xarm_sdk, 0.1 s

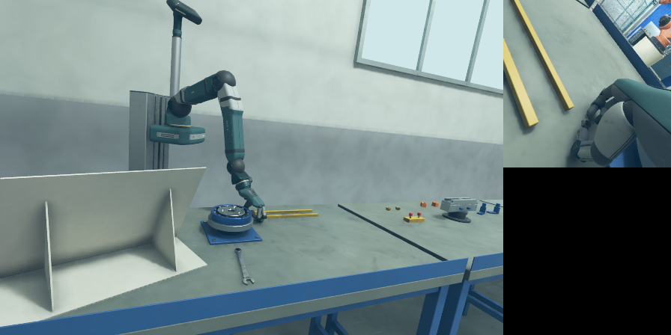R 537 -276 -5, 0 0 -100, 85 -53 0, 13, tips 17 27 106, 18 66 107, 6 44 75. Base. Camera 679 -1280 404, -17 97 -18, 98 19 10
arm.set_servo_cartesian([536.6, -275.9, -4.5, 180.0, -0.1, 58.3])
arm.set_gripper_position(112)
arm.move_thumb(16.8, 27.3, 106.5)
arm.move_index(17.5, 66.3, 107.2)
arm.move_middle(6.2, 43.6, 74.6)
base.move(0.0, 0.0, 0.0)

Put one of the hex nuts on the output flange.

arm.set_servo_cartesian([536.6, -276.1, -5.0, 179.9, -0.1, 58.3])
arm.set_gripper_position(97)
arm.move_thumb(17.4, 29.8, 106.5)
arm.move_index(17.5, 64.4, 107.8)
arm.move_middle(6.4, 43.7, 75.0)
